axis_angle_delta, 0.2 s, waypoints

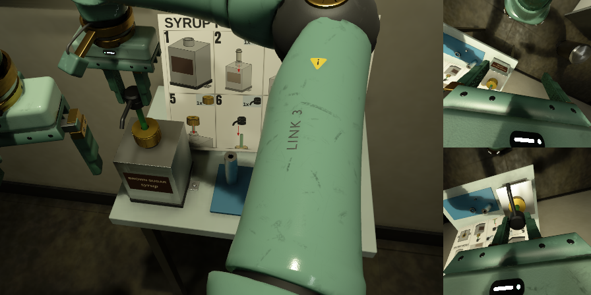R 526 -121 269, 0 0 -100, 26 96 0, 31. L 347 -39 337, 0 0 -100, 0 100 0, 110. Camera 74 -244 696, 61 -2 -79, -10 -99 -6

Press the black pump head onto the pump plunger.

right position: 0.0 0.0 -0.1; gripper: 0.0
left position: 0.0 0.0 0.0
